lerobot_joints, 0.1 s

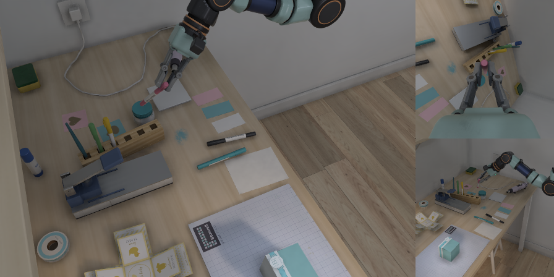R joints 28 2 113 16 -73 -77, 460 -182 216, 69 -8 -72, 52 -62 58, 13. Torso joints 440. Base. Camera 879 314 816, -47 -40 -79, -65 76 0
{"j1.pos": 28.5, "j2.pos": 2.1, "j3.pos": 112.5, "j4.pos": 15.5, "j5.pos": -73.2, "j6.pos": -76.6, "grip.pos": 13, "t1.pos": 440.4, "forward.pos": 0.0, "left.pos": 0.0, "turn_left.pos": 0.0}

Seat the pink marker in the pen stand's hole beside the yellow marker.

{"j1.pos": 31.3, "j2.pos": 7.5, "j3.pos": 108.0, "j4.pos": 19.8, "j5.pos": -75.6, "j6.pos": -59.4, "grip.pos": 0, "t1.pos": 440.4, "forward.pos": 0.0, "left.pos": 0.1, "turn_left.pos": 0.0}
